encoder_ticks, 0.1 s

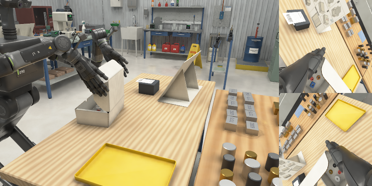R joints 99 43 -81 103 78 -64 149, 561 -64 258, 32 87 -38, 50 -50 -71, 29, tips 55 104 74, 27 144 97, 4 153 102, -17 145 97, -40 123 85. L joints 63 26 -27 107 52 -100 135, 556 98 258, 38 -84 -38, -46 -53 71, 30, tips 55 -104 74, 27 -144 97, 5 -153 102, -18 -145 98, -40 -119 89. Torso joints 284. Base. Camera 984 -952 538, -25 90 -36, 96 27 1
3172,2533,1131,3222,2934,1322,3740,29,55,104,74,27,144,97,4,153,102,-17,145,97,-40,123,85,2764,2343,1735,3263,2644,915,3584,30,55,-104,74,27,-144,97,5,-153,102,-18,-145,98,-40,-119,89,284,0,0,2048

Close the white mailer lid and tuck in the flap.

3176,2496,1126,3228,2902,1306,3809,29,55,104,74,27,144,97,4,154,102,-17,145,97,-40,121,88,2775,2311,1707,3270,2604,900,3635,29,55,-104,75,27,-144,97,4,-153,102,-18,-145,97,-39,-118,90,284,0,0,2048
